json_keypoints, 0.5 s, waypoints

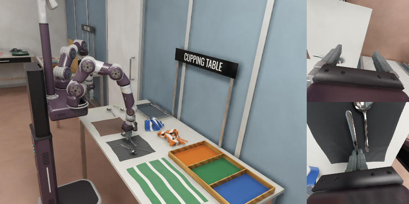R 365 -286 61, -2 15 -99, -99 -11 0, 5. L 329 425 132, 0 0 -100, 0 100 0, 94. Base. Camera -288 -1559 885, 52 78 -36, 84 -53 6
{"right": {"points": [367.2, -304.6, 179.9, 377.5, -285.0, 61.2, 352.2, -287.8, 61.3]}, "left": {"points": [329.0, 425.4, 252.0, 328.8, 482.2, 131.9, 328.8, 368.2, 132.1]}, "base": [0.0, 0.0, 0.000]}

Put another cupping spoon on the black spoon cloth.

{"right": {"points": [365.9, -316.3, 166.9, 373.7, -297.9, 48.1, 353.9, -300.1, 48.1]}, "left": {"points": [329.0, 425.5, 251.9, 328.8, 482.3, 131.8, 328.8, 368.3, 132.0]}}
